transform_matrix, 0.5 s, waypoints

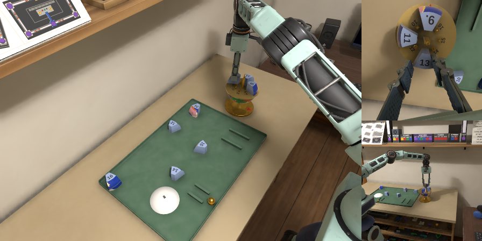R 588 -391 170, 0 0 -100, -44 90 0, 40. Base. Camera 198 425 791, 45 -53 -72, -78 -63 -3
matrix: -0.900 -0.437 -0.001 0.588 -0.437 0.900 0.000 -0.391 0.001 0.001 -1.000 0.170; gripper: 0.040
base: 0.000 0.000 0.000

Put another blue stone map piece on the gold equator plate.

matrix: -0.903 -0.429 0.000 0.589 -0.429 0.903 0.001 -0.394 0.000 0.001 -1.000 0.158; gripper: 0.030
base: 0.000 0.000 0.001
